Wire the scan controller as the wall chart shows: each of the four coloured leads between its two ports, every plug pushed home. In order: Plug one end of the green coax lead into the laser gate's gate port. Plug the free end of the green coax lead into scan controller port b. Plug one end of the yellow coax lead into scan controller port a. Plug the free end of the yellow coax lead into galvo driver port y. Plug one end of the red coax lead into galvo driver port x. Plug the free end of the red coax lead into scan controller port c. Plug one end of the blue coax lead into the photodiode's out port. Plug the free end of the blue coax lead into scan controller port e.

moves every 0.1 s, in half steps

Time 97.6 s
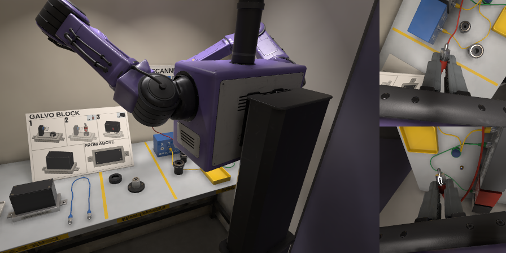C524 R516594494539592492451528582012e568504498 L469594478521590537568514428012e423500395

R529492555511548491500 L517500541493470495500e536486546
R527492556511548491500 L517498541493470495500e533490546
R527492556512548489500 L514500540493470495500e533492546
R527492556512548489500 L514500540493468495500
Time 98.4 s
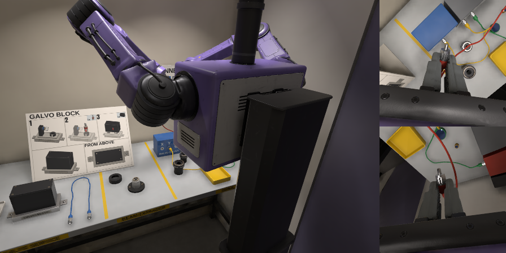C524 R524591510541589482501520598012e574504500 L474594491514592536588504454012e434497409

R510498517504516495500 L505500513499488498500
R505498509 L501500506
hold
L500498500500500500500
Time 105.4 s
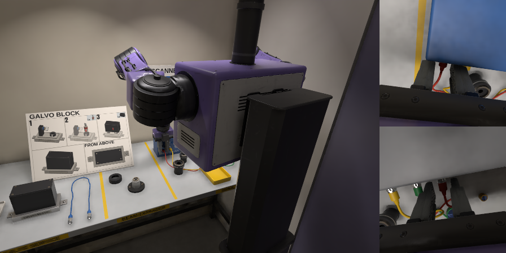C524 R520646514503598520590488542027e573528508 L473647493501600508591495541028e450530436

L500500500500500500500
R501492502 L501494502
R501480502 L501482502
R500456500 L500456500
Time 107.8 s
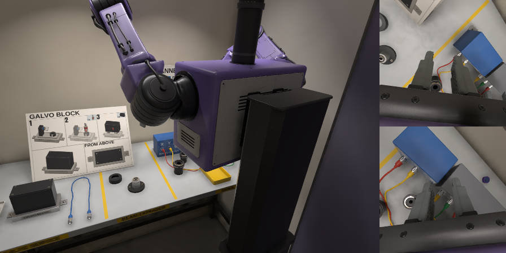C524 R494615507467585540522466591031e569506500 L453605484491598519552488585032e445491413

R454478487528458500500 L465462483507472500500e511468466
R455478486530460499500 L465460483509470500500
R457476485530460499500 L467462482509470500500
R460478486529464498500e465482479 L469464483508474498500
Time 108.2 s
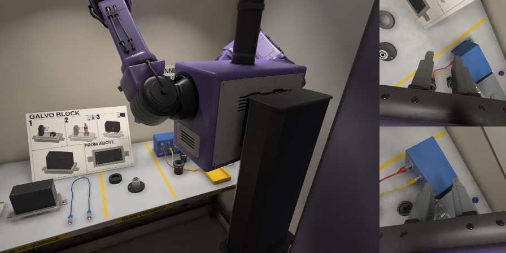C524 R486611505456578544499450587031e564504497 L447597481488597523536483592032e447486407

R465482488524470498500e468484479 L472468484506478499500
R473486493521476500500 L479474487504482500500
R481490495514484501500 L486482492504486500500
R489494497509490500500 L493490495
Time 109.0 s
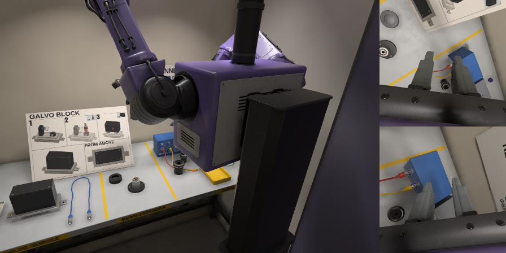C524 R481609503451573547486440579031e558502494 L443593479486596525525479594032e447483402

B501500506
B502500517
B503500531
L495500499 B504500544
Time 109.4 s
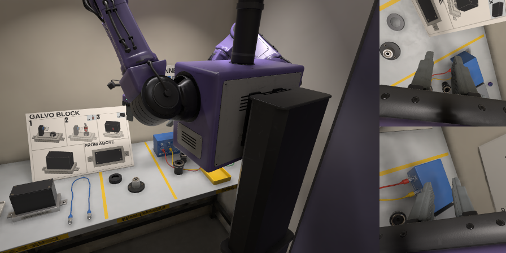C524 R477609502448573545483440578031e554502495 L439593475485596524522480595032e446483399

R496500498 B506500555
R496500498 B507500565
R496500498 B508500572
L499500498 B508501578
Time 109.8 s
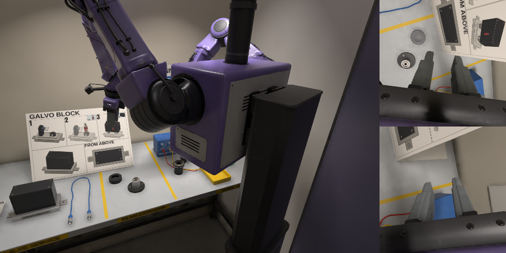C524 R453609489441573534468440573031e533502498 L421593455481596521502479598032e444483384

B508501582
B508501583
L501500497500498500500 B508501583
B508501580
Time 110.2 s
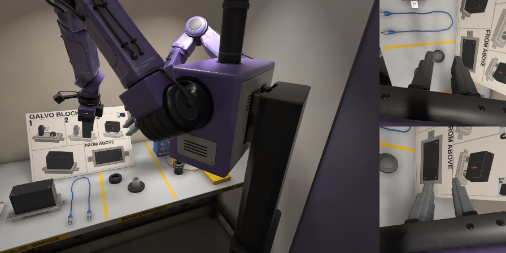C524 R430609469435573519452440564031e506502496 L407593429476596516479479596032e445483365

B507501575
B507501567
B506501559
L501498502 B504501548
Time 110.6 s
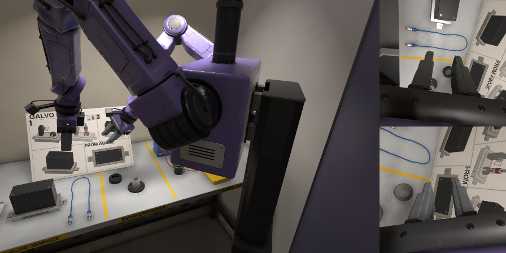C524 R417609452432573509442440555031e485502490 L400593409474596511464479591032e449483350

B502501536
R504500502 L502498503 B501501524
L505498504500502500500
R503500505 L503500505
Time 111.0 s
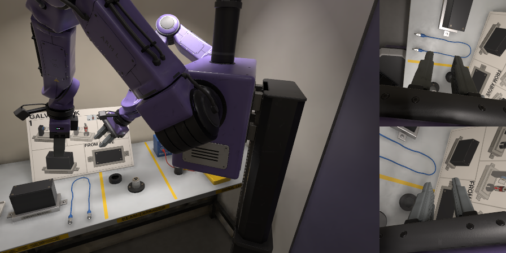C524 R412609443432573504438440551031e477502487 L399593399473596510457479588032e452483345

L500500504
hold
hold
hold
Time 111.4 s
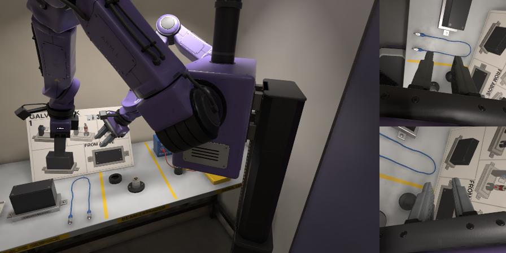C524 R413609444432573504438440551031e477502487 L399593400474596510458479588032e452483344

R500504493501498497500 L500502496500498500500 B500500500
R501508486503494494500 L498506492502494499500
R500518472508486486500 L495512482503488498500
R500528461513478479500 L492518474505480497500
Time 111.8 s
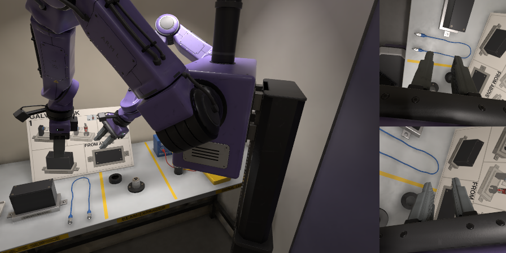C524 R413610442434575503435441548031e477502485 L399594399474596510456479587032e452483344

R500536447515472473500 L489524465507476496500
R500540440514468469500 L487526461507472496500
R503542436514466469500 L485528458507472496500
R503542436512464468500 L485528458507470496500
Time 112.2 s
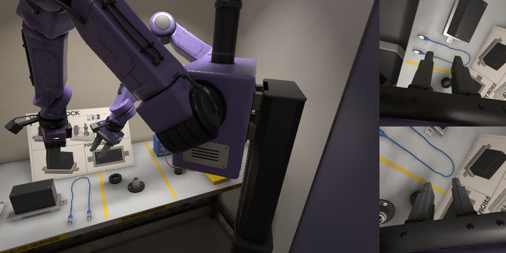C524 R413617433448586500418451529031e473501473 L396598392475596510442477578032e450484343

R504540435510462469500 L485528458507470496500
R503538436508462470500 L487528457507470496500
R504538435508460470500 L486528460507470496500
R505540437505460469500 L486528460507470496500
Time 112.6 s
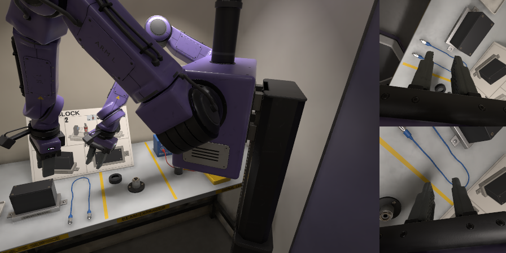C524 R413623423464593495407464509031e469505463 L394603385475596509429475566032e448486341

R506542439504458470500 L487528461507470496500
R507542440501458469500 L485528462507470496500
R506542439499458470500 L486528460507470496500
R506540439499458470500 L486528460507470496500
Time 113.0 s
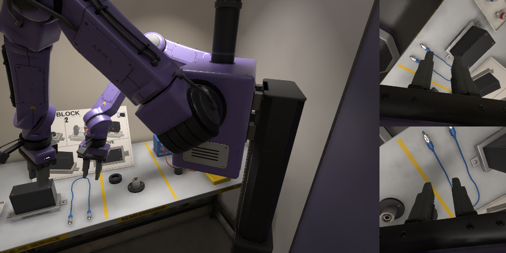C524 R414630413482598490403480487031e464518466 L391607379476597509419475552032e446488339

R506538439499458473500 L486528460507472496500
R506536441495460475500 L487528461507472496500
R507532448494464478500 L490524467505476497500
R505526456494470481500 L492520470503478498500
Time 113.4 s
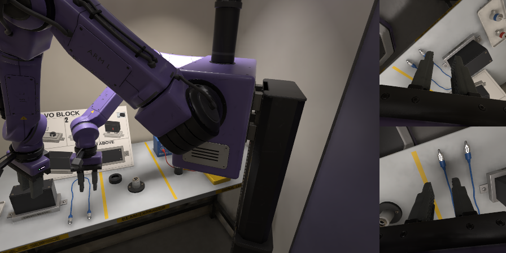C524 R415636404498599486406493466031e461532463 L389612373477597509411475539032e444491337

R503518466495476487500 L494514481503484498500
R501512478495484491500 L495510487502488499500
R502506487
L498502497
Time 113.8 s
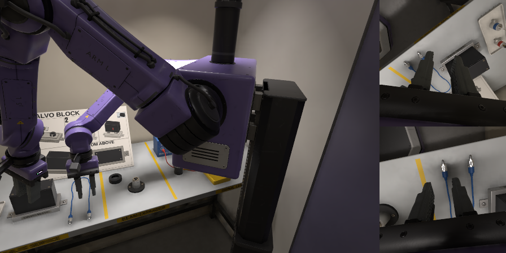C524 R415638400505599484409497458031e461539460 L388613371477597509409475532032e443492337

hold
R500500500
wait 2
R500510500
R501524497
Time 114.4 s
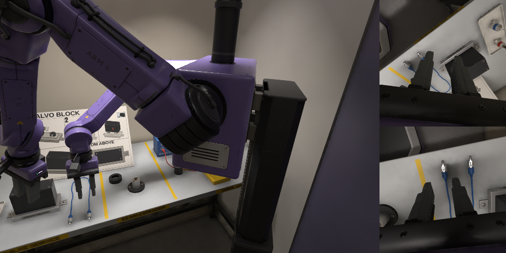C524 R415638400505599483409497458031e461539460 L388613370477597508409475532032e443492337

R499550494
R497570490
R497580490
R499574494e507558468
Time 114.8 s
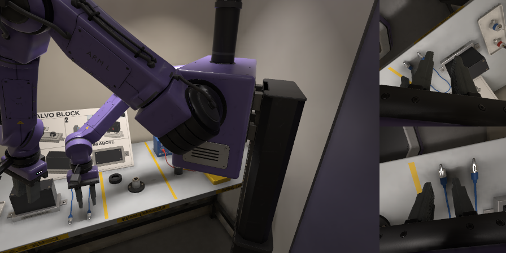C524 R414649399505598483409498458031e461547456 L388613370477597508409475532032e443492337

R501558497
R500540500
R500526500
R500518500
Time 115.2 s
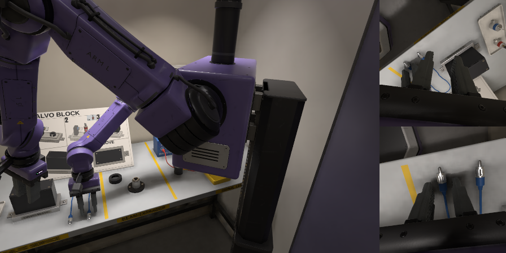C524 R414656399505598483409497458031e462553453 L388613370477597508409475532032e443492337

hold
hold
hold
R500500500500500500469
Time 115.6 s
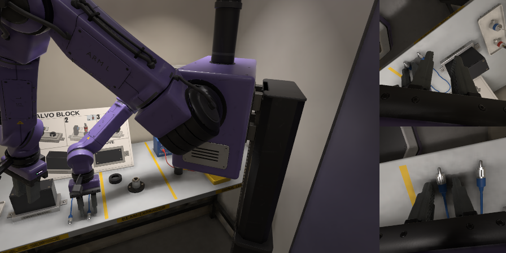C524 R414656399505599483409497458031e463554452 L388613370477597508409475532032e443492337

hold
hold
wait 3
R500486500
R502468499
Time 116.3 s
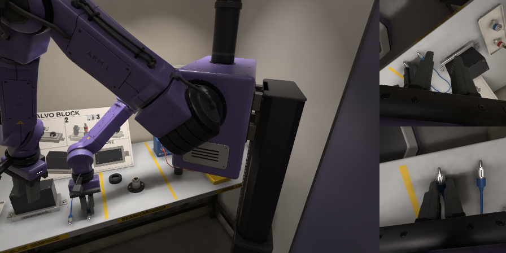C524 R414656399505599483409497458012e462554452 L388613370477597508409475532032e443492337

R503438501
R503416501 L503500501
R502408503498500501500 L505504504499496498500
R502414508494502501500 L508510509500492496500
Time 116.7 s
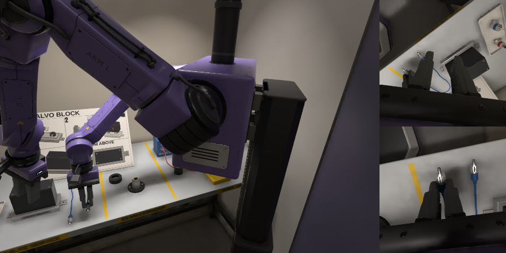C524 R415645399504599483409497458012e461545457 L388613371477597508409475532032e443492337

R505438513486506503500 L513520518497482490500e489510536
R509462520477510504500 L516530528497472486500e484516553
R513484523471512505500 L520540539495464482500e481524568
R515494526466514505500 L523546544493458483500e481532571
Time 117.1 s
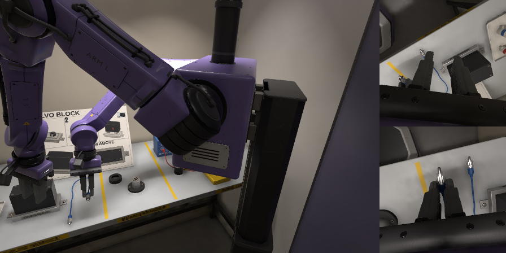C524 R416637401501597474408491463012e461538467 L390618374482598504404482520032e441494344

R516498528465514506500 L525548548490456483500e481540571
R518500527463514507500 L525550548490454483500e481544568
R518500527462514506500 L524552546490452483500e479550560
R519500529462514506500 L524552546488452484500e479556556
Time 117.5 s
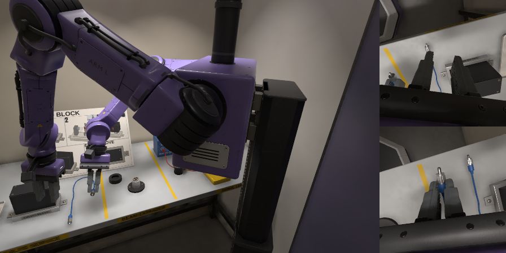C524 R418637405494589455406481473012e465541483 L394626381492600496400492496032e437501355

R517502530462512506500 L521552545488454486500
R516502528464512505500 L521550545486456487500
R517502525467510503500 L521544541487460489500
R515502522471508502500 L520536535488466491500
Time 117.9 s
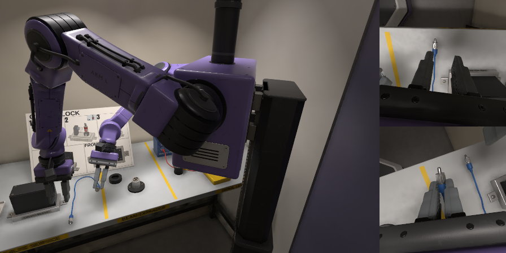C524 R421638409489580441405474483012e472549497 L397633387501599488403498475032e435510364

R512500516479506503500 L516526523492474493500
R506500510487504501500 L511518515494484497500
R503500505
R501500502497502499500
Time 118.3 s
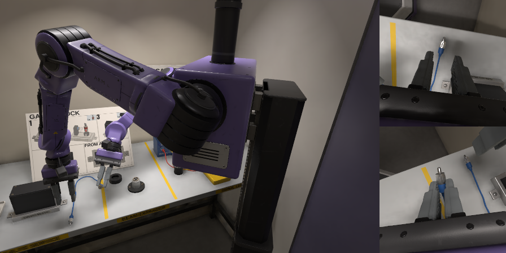C524 R422638412486572432405472489012e477555502 L399638391507598483408499461032e435514368

L500500500500498500500
R500500500 L500500500
hold
hold
hold
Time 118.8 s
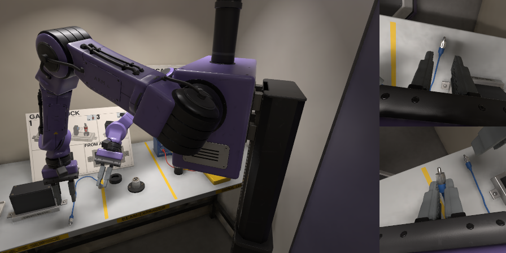C524 R422638412486572432405472490012e477555502 L399638391507598483408499460032e435515369

hold
hold
L500508500503502501500
L501516502508504502500
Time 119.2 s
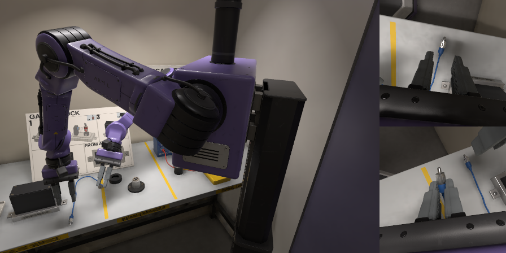C524 R422638412486572432405472490012e477555502 L399638391507598484408499460032e435515369

L502536503515506505500
L502552503523508508500
L501562502526510508500
L501562502524510509500
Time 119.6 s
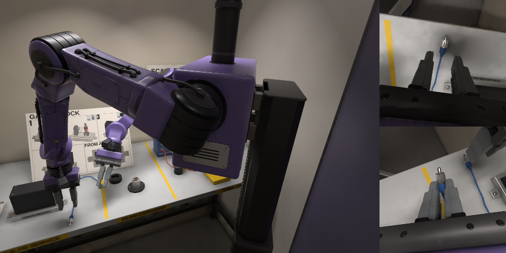C524 R422638412486572432405472490012e477555502 L400645391503600493407500464032e432518365

L499560503518508508500
L501558502
L501548502506502503500
L500536500
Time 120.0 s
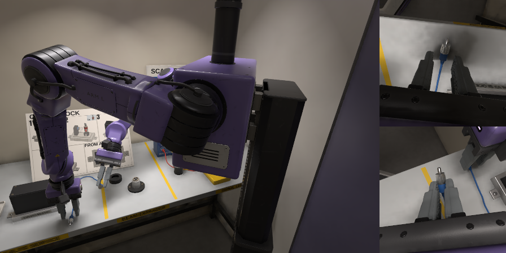C524 R422638412486572432405472490012e477555502 L400654392500600501406500467032e430525363

L500524500
L500516500
hold
hold
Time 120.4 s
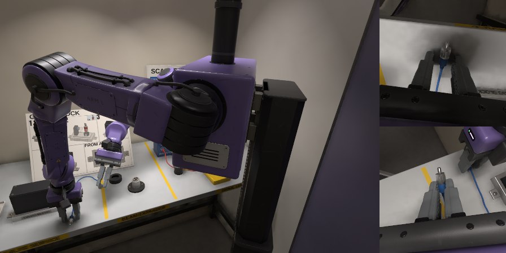C524 R422638412486572432405472490012e477555502 L399658392499600502406500467032e429528363

hold
L500500500500500500468
hold
hold
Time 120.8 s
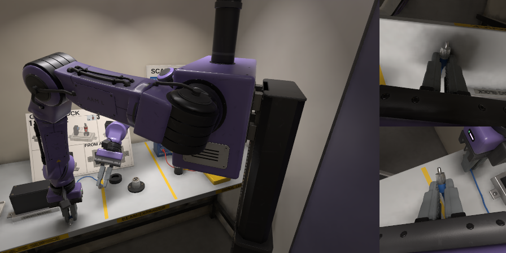C524 R422638412486572432405472490012e477555502 L399658392499600502406500467012e429528363

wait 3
L500488500
L500474500
L500446500
L500422500
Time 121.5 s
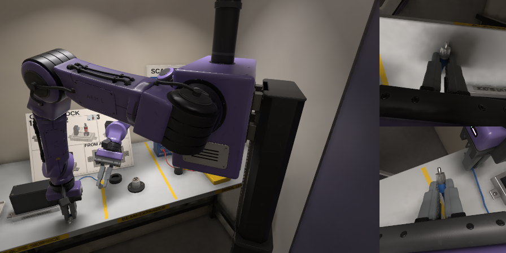C524 R422638412486572432405472490012e477555502 L399655392499600502406500467012e430525363

L501410502
L503414501
L501434502
L500456500
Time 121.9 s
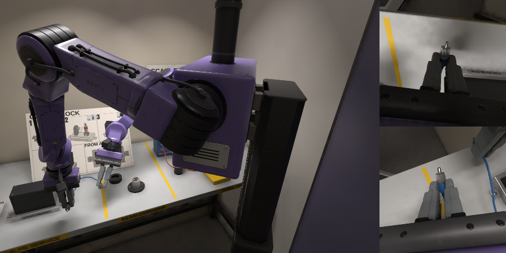C524 R423638412486572432405472490012e477555502 L399641392499600502406500467012e432513360

L500476500
hold
hold
hold
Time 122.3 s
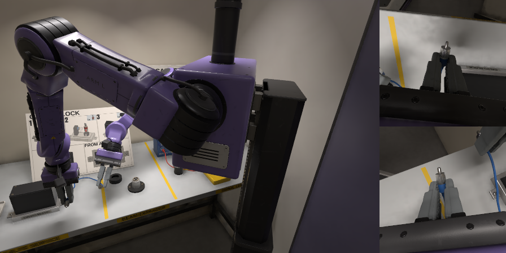C524 R422638412486572432405472490012e477555502 L399638392499600502406500467012e433511359

hold
R503496505501502497500 L503492501501504502500
R506490510504508495500e495468503 L505482501501508502500
R511480519511516487500 L512462505505516504500
R515470526518524483500 L520446507506524506500
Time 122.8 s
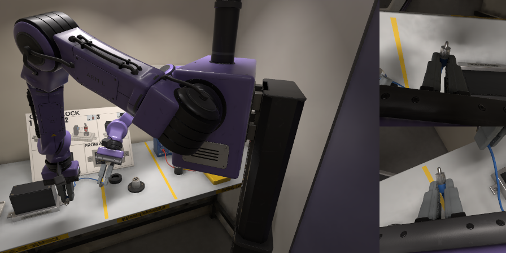C524 R423636414485574435403476494012e477551503 L400635392498600503404499472012e434509358

R521462532521530476500 L526430508508530507500
R524456537523534475500 L530424508509536508500
R525454543525538474500 L533420509509536508500e539432468
R524454546526540476500 L533420509508538509500e543432466
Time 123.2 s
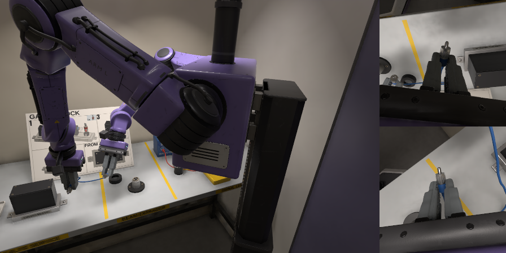C524 R427629419484583447401488510012e474533501 L405623394494599509401495491012e438499353

R524454546525542479500 L531418510509538511500
R524454546526542481500 L531418510507538512500
R524454546525544483500e513376435 L531418510507536512500
R525454548525544483500e519382429 L531420510507536512500
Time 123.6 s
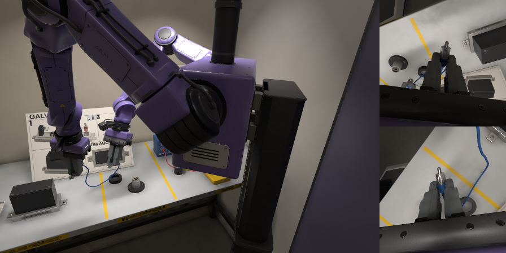C524 R431622426483591462405495532012e475513493 L410609396490598514401488511012e446489347

R525454548524546486500 L531420510507536512500
R525454548524546486500 L531418510507538512500
R524454546524546489500 L533418509505536513500
R524454546525546491500 L533416509506536515500
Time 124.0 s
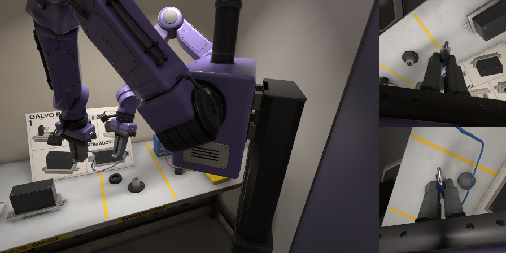C524 R435614434482596479416496554012e480496482 L415596398486597521407481530012e454481339

R525454543524546493500 L533418509506536515500
R525454543522546494500 L531420510506534515500
R522458538521540497500 L528428509503532514500
R519464533517534497500 L526438508502526512500
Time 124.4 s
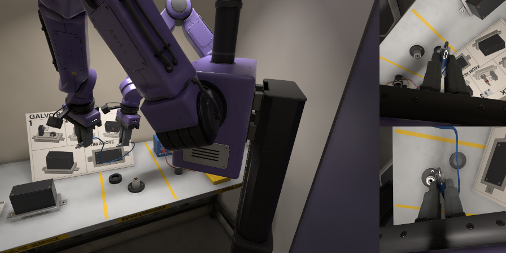C524 R439607440481598495432491572012e487485472 L420583400482595526416472546012e462477329

R515476526513526499500 L518454508500520509500
R508484518509518500500 L512468505501512506500
L506482503501508502500
L503492501
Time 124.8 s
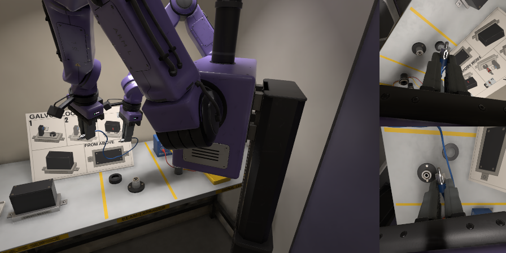C524 R440605443481598502439487578012e491481466 L422578400481594528420469552012e466476325

hold
L500500500500500500500
L500500500
hold
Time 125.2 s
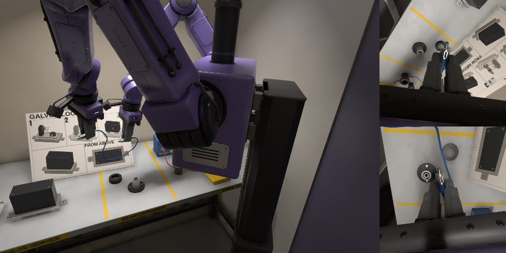C524 R440605443482598502439487578012e491481466 L422578400482594528421469552012e466476324

hold
B500500498
B500500494
B499500487
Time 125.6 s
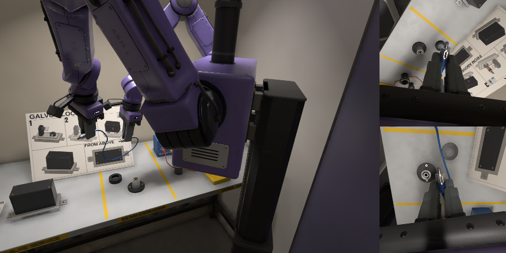C524 R441605444482598502440487579012e491481467 L422578401482594529421469553012e465476324

B499500478
B499500470
L502500503 B499500463
R501500502500502500500 B498500457
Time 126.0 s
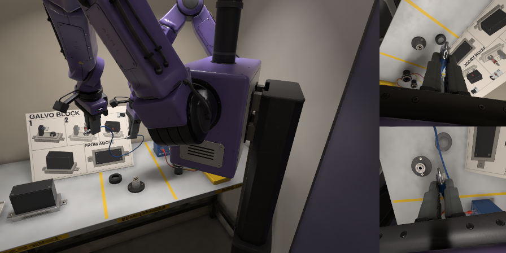C524 R445605450482598503445487583012e497481469 L424578409484594530425469558012e461476329

R501500502 B497500450
B497500443
B497500437
L501498502 B497500432
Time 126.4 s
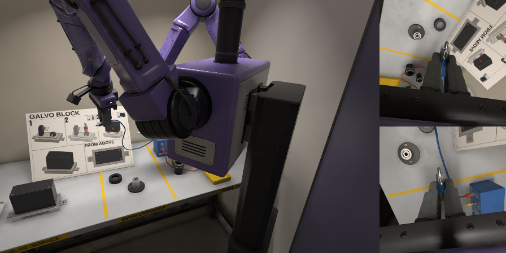C524 R457605464483598507461487591012e509481473 L429578427489594532436469570012e453476341

R501500502 B497500427
B497500422
L501500502 B496500418
R503498501 B496500415
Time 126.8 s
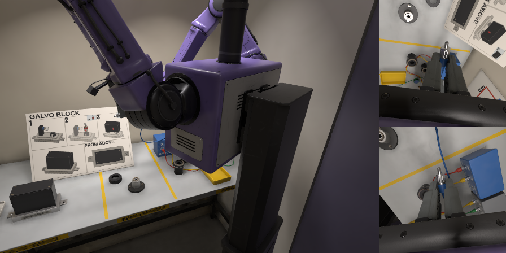C524 R475605478485598510482487597012e527481476 L439578448496594534453469582012e444476358

B496500412
B496500410
B496500408
R500500500 B496500407
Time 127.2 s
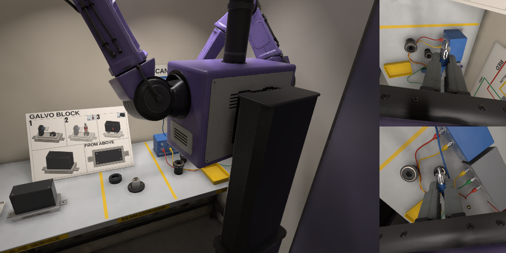C524 R499604489488598514506487599012e549481474 L457578469505594533474469591012e439476380

B496500406
B495500407
B495500408
B496500409
